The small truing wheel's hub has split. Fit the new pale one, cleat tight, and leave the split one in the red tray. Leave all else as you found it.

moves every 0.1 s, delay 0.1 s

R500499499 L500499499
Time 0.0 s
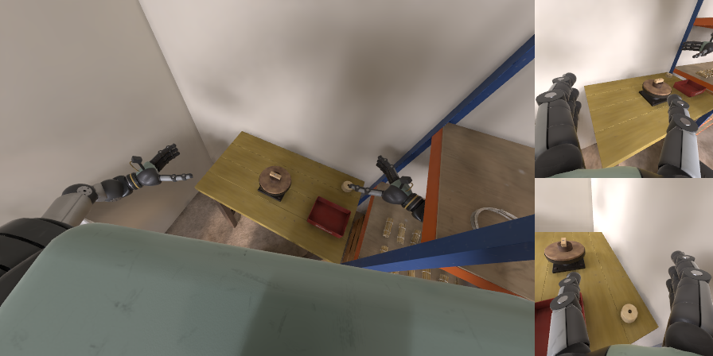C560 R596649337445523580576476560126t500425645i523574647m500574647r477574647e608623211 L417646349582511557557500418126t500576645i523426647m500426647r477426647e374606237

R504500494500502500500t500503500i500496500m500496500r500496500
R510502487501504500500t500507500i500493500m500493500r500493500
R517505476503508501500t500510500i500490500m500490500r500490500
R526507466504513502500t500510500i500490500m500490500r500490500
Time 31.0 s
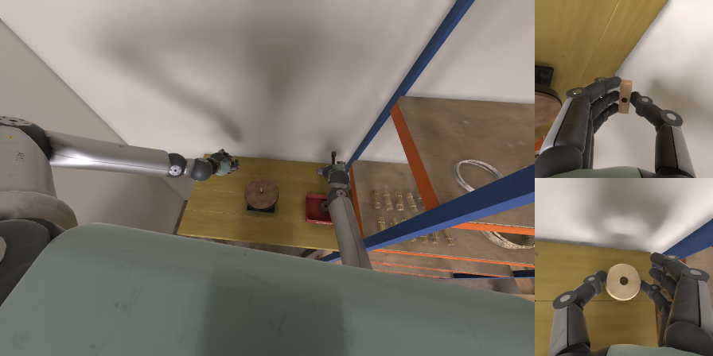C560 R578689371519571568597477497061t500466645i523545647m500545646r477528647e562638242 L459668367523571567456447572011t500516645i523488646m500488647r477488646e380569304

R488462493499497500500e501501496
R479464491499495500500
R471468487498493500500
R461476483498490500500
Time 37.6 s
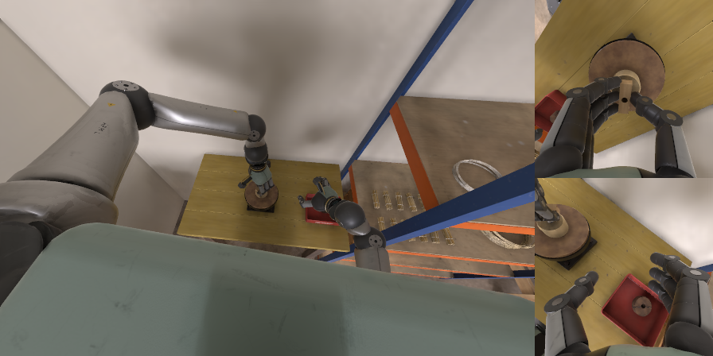C560 R543665327476571567581477554075t500453645i523545647m500545647r477545646e562636202 L493673337504600496435506575011t500516645i523488646m500488647r477488646e426568330

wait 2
L499501498500500499500
L499503498500500498500
L499505498
L499505499
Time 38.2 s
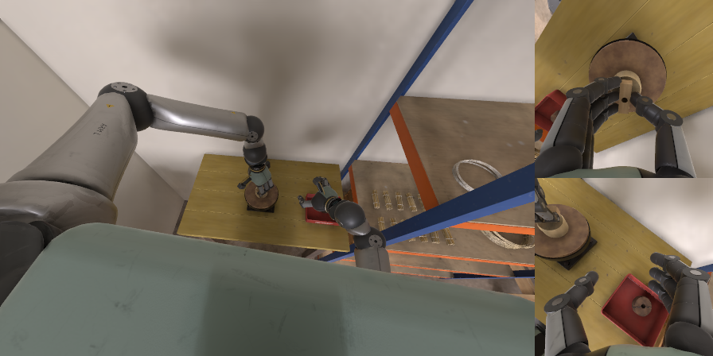C560 R543665327476571567581477554075t500453645i523545647m500545647r477545646e562636202 L493674336505600496435507575011t500516645i523488646m500488647r477488646e425568330

L500503499
hold
hold
hold
L500501499
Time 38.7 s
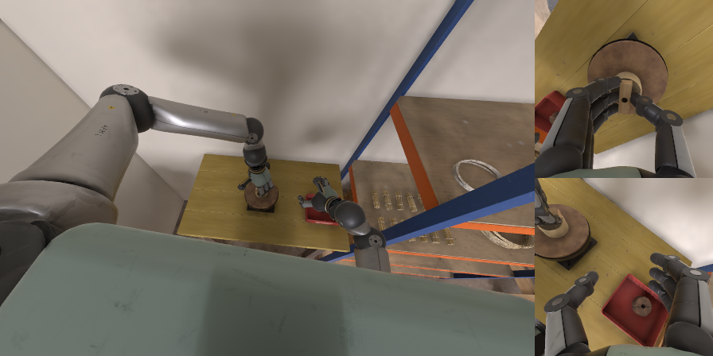C560 R543665327476571567581477554075t500453645i523545647m500545647r477545646e562636202 L493675336506600496435507575011t500516645i523488646m500488647r477488646e425569329

L499503499
L499503499
L500501499500502500500
L499501499500510500500
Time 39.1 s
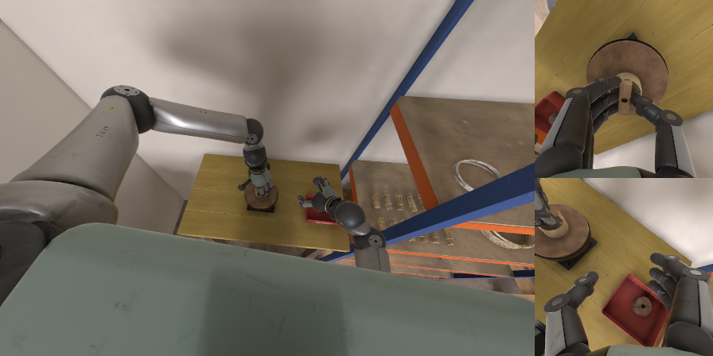C560 R543665327476571567581476554075t500453645i523545647m500545647r477545646e562636202 L493676336506600496435507575011t500516645i523488646m500488647r477487646e425570329

R500500499 L499501499500520500500
L499501499500534500500
L499501500500545500500e515487505
L499501500500551501500
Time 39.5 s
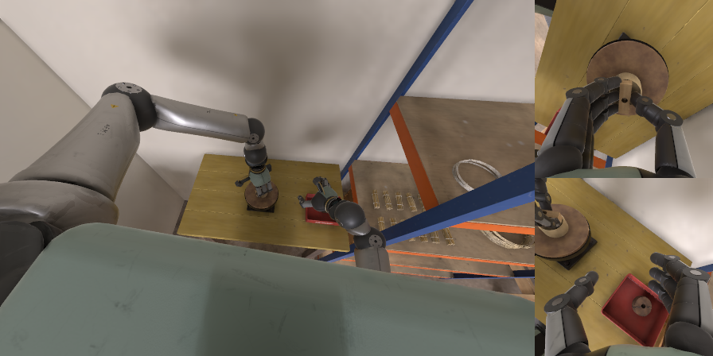C560 R543665327476571567581476554075t500453645i523545647m500545647r477545646e562636202 L493676337504600494461507592011t500516645i523488646m500488647r477488646e427568330

L499500500500555501500
L499500500500556500500t500488496i500508497m500508497r500506498
L499500500500555500500
L500500500500551500500e518485502
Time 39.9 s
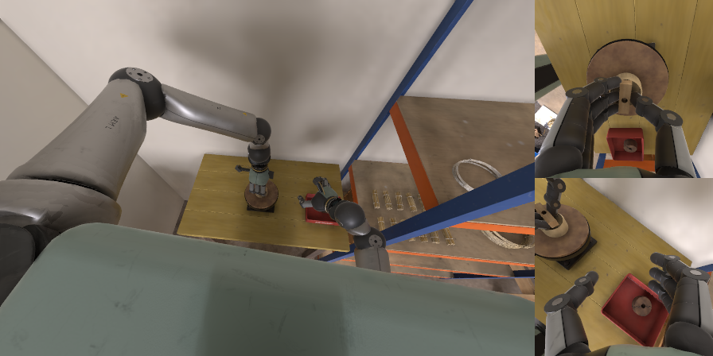C560 R543665327476571567581477554075t500453645i523545647m500545647r477545646e562636202 L493676337498600493538507592011t500516645i523487646m500488647r477488646e434561332

L500500500500545500500
L500500499500527500500
L499500499500510500500
hold
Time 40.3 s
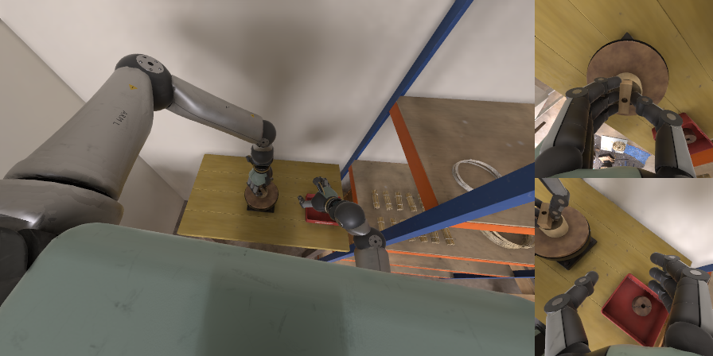C560 R543665327476571567581477554075t500453645i523545647m500545647r477545646e562636202 L493676337494600495585507553011t500517645i523488646m500488647r477488646e440557333

hold
L499500499500501500500t500491497i500506498m500505498r500504499
L499500499500502500500t500497499i500502499m500502499r500501499
Lt500501500i500499500m500499500r500499500
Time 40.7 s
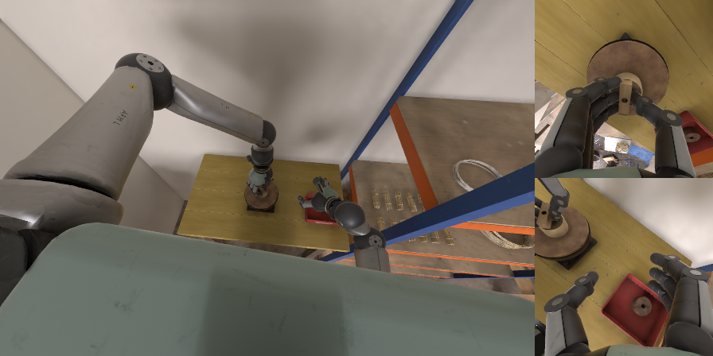C560 R543665327476571567581477554075t500453645i523545647m500545647r477545646e562636202 L493676337494600495586507550011t500517645i523488646m500488647r477488646e440556333

hold
L499500498t500501500i500499500m500499500r500499500
L499500498501500499500i500499500m500499500r500499500e493504499
L497498497502500498500t500503500i500497500m500497500r500497500e486507499
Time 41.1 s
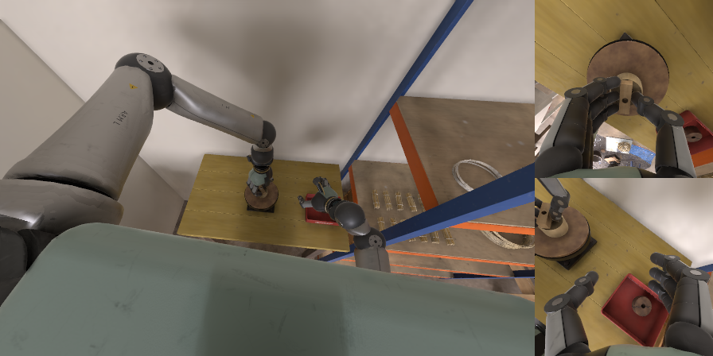C560 R543665327476571567581477554075t500453645i523545647m500545647r477545646e562636202 L493676337494600496587507549015t500519645i523486646m500486647r477487646e440556333

L495497496502500497500t500507500i500493500m500492500r500492500e484505499
L495497496503500497500t500510499i500490500m500489500r500489500
L496497495503499497500t500513498i500488500m500487499r500488500
L499498486502495498500t500515498i500487500m500488500r500488500
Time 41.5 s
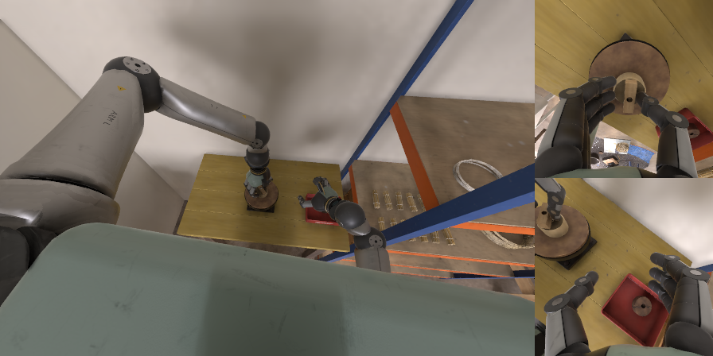C560 R543665327476571567581476554075t500453645i523545647m500545647r477545646e563636202 L491675336498600499587502550031t500527645i523479646m500478647r477478646e434558332

L501499478501492499500t500511499i500489500m500490500r500490500
L496500475500489500500t500504500r500493500
L489500477500487500500t500499501
L481500486499487500500t500496501m500498500
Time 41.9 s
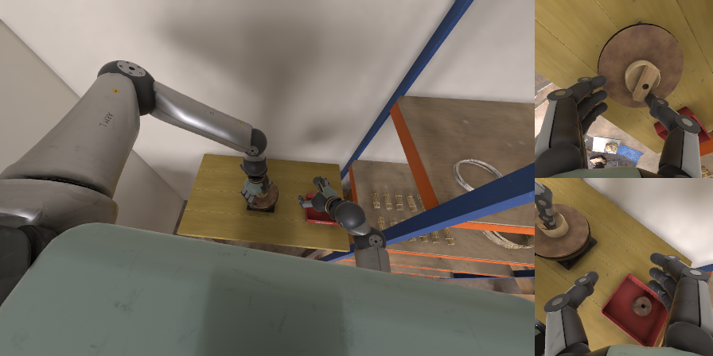C560 R543665327476571567581477554075t500453645i523545647m500545647r477545646e562636202 L490675327500600501579500561055t500540644i523467646m500467647r477467647e431559332

L478499497500488500500t500494501
L481499510500487500500
L488500519500487500500t500495500
L500500523500487500500
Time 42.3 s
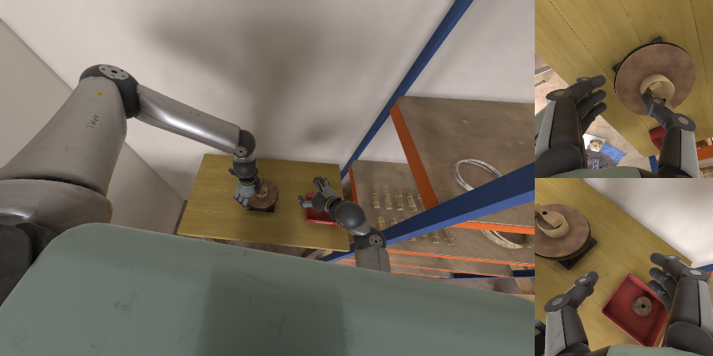C560 R543665328476571567581476554075t500453645i523545647m500545647r477545646e563636202 L483675328500600500566500575050t500534645i523466646m500466647r477466646e423560331

L512500521500487500500
L522500512500487500500t500502500
L528500501500487500500t500504500
L528499488500487500500t500505500
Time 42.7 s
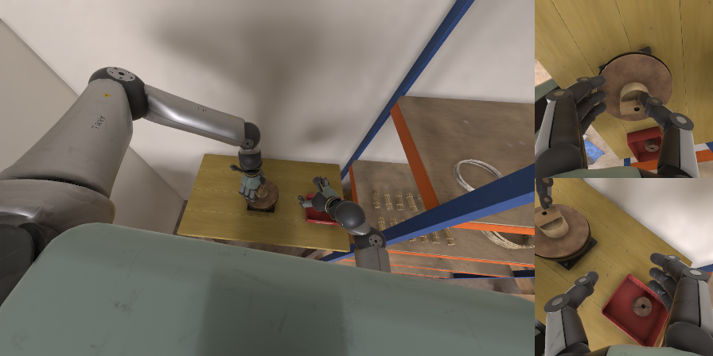C560 R543665327476571567581476554075t500453645i523545647m500545647r477545646e563636202 L488676335500600500550500587047t500531645i523466646m500466647r477466646e426561331

L524499478500488500500t500505500
L513499473500488500500e512504501
L500499472500488500500e502505499
L489499479500488500500e491504498
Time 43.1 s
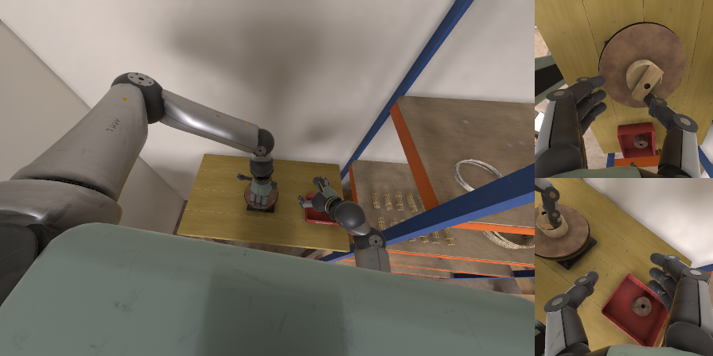C560 R543665327476571567581477554075t500453645i523545647m500545647r477545646e562636202 L496675326500600500532500595055t500539645i523466646m500466647r477466646e433564331

L481500488500487500500t500497500
L478500501500487500500
L479500512500487500500t500497500
L488500521500487500500t500499500
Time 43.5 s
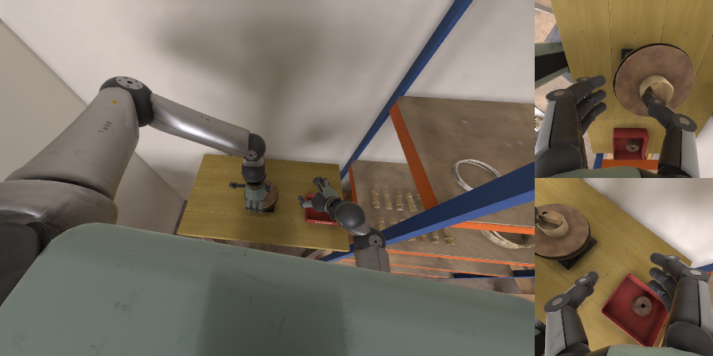C560 R543665327476571567581476554075t500453645i523545647m500545647r477545646e562636202 L489676324500600500513500599051t500535645i523466646m500466647r477466646e427566331

L500500524500487500500
L514499521500487501500
L525499514500487501500t500503500
L530499502500487500500
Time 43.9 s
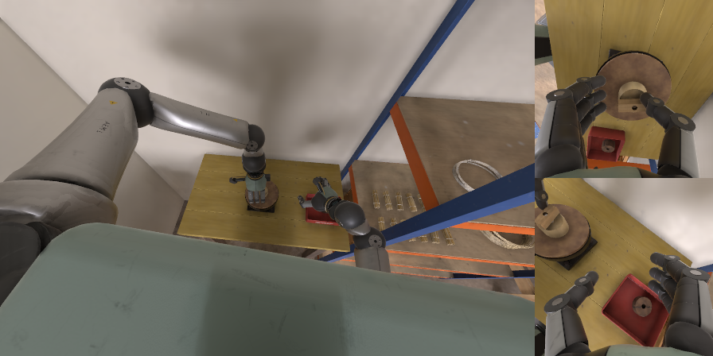C560 R543665327476571567581476554075t500453645i523545647m500545647r477545646e563636202 L491676333500600500493500600049t500533645i523466646m500466647r477466646e427566330

L530499491501488499500t500503500
L523499481501488500500e522501502
L512499476500488500500e515500501
L499499477500488500500t500498500e500502500
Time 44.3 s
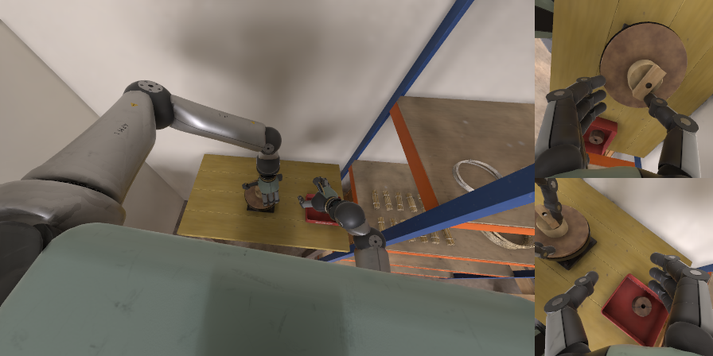C560 R543665327476571567581477554075t500453645i523545647m500545647r477545646e562636202 L501676329500600500474500597055t500539645i523466646m500466647r477466646e436568331

L487500482500487500500t500497500
L479501493500487500500t500496500
L476501502500487500500t500497500
L481500514500487500500
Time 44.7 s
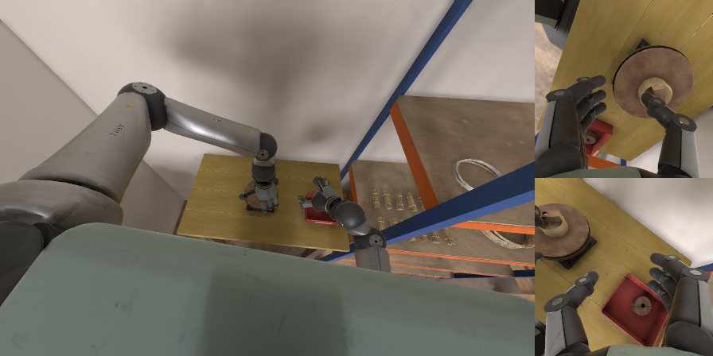C560 R543664327476571567581477554075t500453645i523545647m500545647r477545646e562636202 L496675324500600500456500590050t500534645i523466646m500466647r477466646e433569331

L489499523500487500500
L503499526500487500500t500503500
L515499524500487500500
L525499516500488500500t500504501
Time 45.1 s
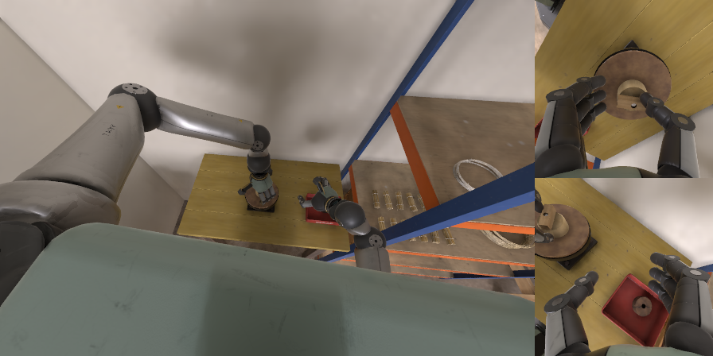C560 R543664328476571567581476554075t500453645i523545647m500545647r477545646e563636202 L494676333500600500439500579049t500533645i523466646m500466647r477466646e429569330

L529499506500488500500
L526499493501488500500
L520499484501488500500t500499500
L508499479500487500500
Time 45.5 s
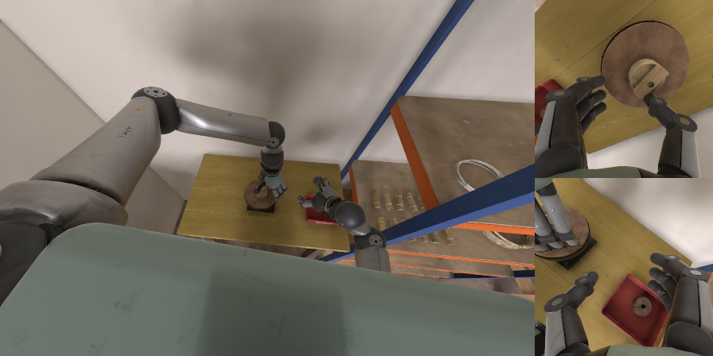C560 R543665327476571567581477554075t500453645i523545647m500545647r477545646e562636202 L505676334500600500425500566054t500539646i523466646m500466647r477466646e438571330

L496499478500487500500t500497499e495503499
L484500483500487500500
L476500491500487500500t500498499
L475500503500487500500
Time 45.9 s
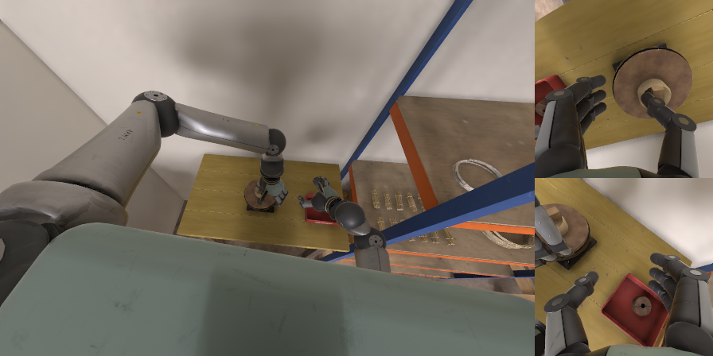C560 R543665327476571567581477554075t500453645i523545647m500545647r477545646e562636202 L502676327500600500413500550050t500534645i523466646m500466647r477466646e437573330

L480500515500487500500
L490500524500488500500t500503501
L500500528500488500500t500504501
L509499523500490500500
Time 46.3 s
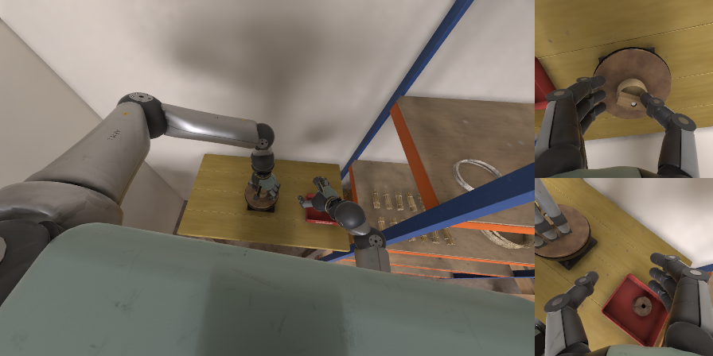C560 R543665328476571567581476554075t500453645i523545647m500545647r477545646e563636202 L496676335500600500405500532050t500534644i523466646m500466647r477466646e430574330

L513499514500493500500t500502500
L509499506501496500500
R500499498
Lt500498500
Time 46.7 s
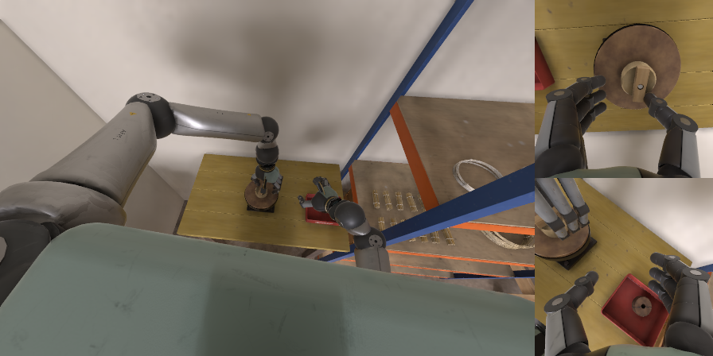C560 R543665327476571567581477554075t500453645i523545647m500545647r477545646e562636202 L500676340500600500403500523054t500538645i523466646m500466647r477466646e434574330

hold
L498499498t500499500i500502500m500502500r500502500
L492498496500500499500t500500499i500505500m500505500r500505500
L485498493t500501500m500505500
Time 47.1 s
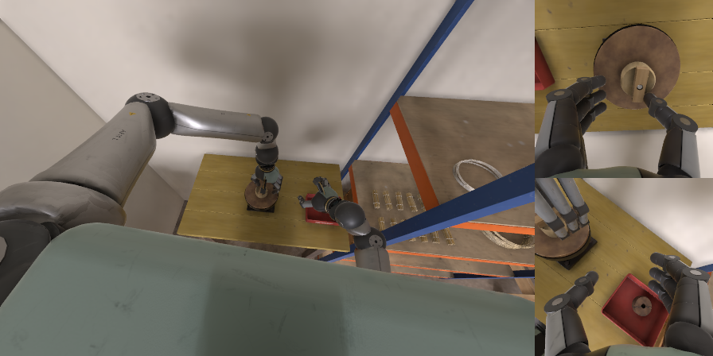C560 R543665327476571567581477554075t500453645i523545647m500545647r477545646e562636202 L499676340500600500403500523053t500538645i523467646m500467647r477467646e434574330

L484499493499501499500t500501500i500505500m500505500r500505500
L487500494499501499500i500505500m500505500r500505500
Li500505500m500505500r500505500
Li500505500m500505500r500505500
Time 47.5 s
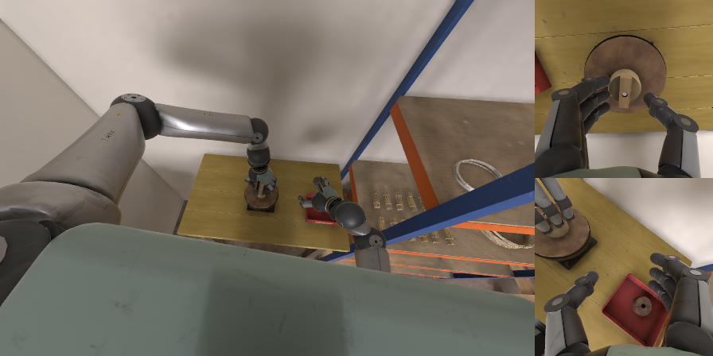C560 R543665327476571567581476554075t500453645i523545647m500545647r477545646e563636202 L493676338502600499403502524048t500539645i523473646m500473647r477473647e427574329

L500500499i500505500m500505500r500505500
L500501499i500505500m500505500r500505500
L500501499i500505500m500505500r500505500
L500501499i500505500m500505500r500505500
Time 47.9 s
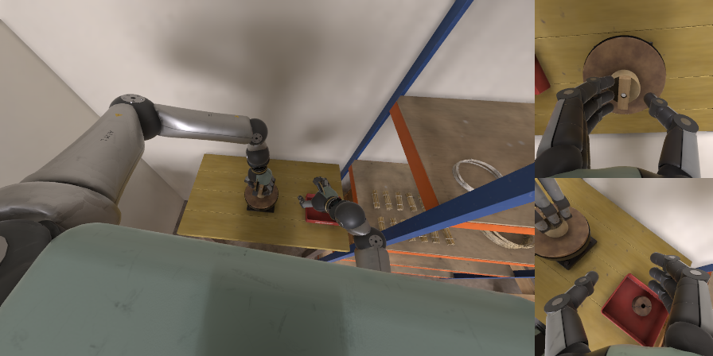C560 R543665327476571567581477554075t500453645i523545647m500545647r477545646e562636202 L493676338502600499403502524042t500539645i523479646m500479647r477479647e426574329

Li500505500m500505500r500505500
Li500505500m500505500r500505500
Li500505500m500505500r500505500
Li500505500m500505500r500505500
